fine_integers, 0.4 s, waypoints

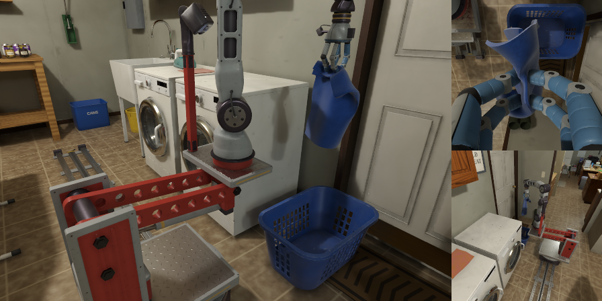R 618 -199 998, -1 1 -100, 100 2 -1, 3, tips 18 -12 144, 18 8 141, -18 7 142, -18 -12 144. Base. Camera -324 -790 1122, 56 73 -39, 79 -61 0
61793,-19853,99849,-21989,-22323,-12,343,1847,-1182,14384,1842,760,14101,-1842,747,14170,-1842,-1215,14361,0,0,0

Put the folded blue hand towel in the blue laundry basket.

61797,-19864,99078,-21963,-22369,-22,0,1853,1630,12625,1842,-2836,11584,-1842,-2914,11568,-1842,2987,11350,0,3,0
